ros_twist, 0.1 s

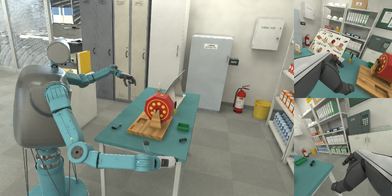R 552 -565 82, 46 68 -57, 83 -56 0, 44, tips 15 7 125, 15 87 126, 6 44 75. L 688 266 210, 0 -82 -57, -100 -1 1, 41, tips 15 -8 125, 15 -85 126, 6 -44 74. Base. Camera 54 -1270 756, 43 83 -37, 90 -44 4

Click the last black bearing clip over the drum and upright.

right_twist: {linear: {x: 0.000, y: 0.000, z: 0.000}, angular: {x: 0.00, y: 0.00, z: 0.00}}
right_gripper: {position: 0.044}
right_thumb: {thumb_x: 0.000, thumb_y: 0.000, thumb_z: 0.000}
right_index: {index_x: 0.000, index_y: 0.000, index_z: 0.000}
right_middle: {middle_x: 0.000, middle_y: 0.000, middle_z: 0.000}
left_twist: {linear: {x: 0.000, y: 0.000, z: 0.000}, angular: {x: 0.00, y: 0.00, z: 0.00}}
left_gripper: {position: 0.041}
left_thumb: {thumb_x: 0.000, thumb_y: 0.000, thumb_z: 0.000}
left_index: {index_x: 0.000, index_y: 0.000, index_z: 0.000}
left_middle: {middle_x: 0.000, middle_y: 0.000, middle_z: 0.000}
cmd_vel: {linear: {x: -0.030, y: -0.224}, angular: {z: 0.61}}
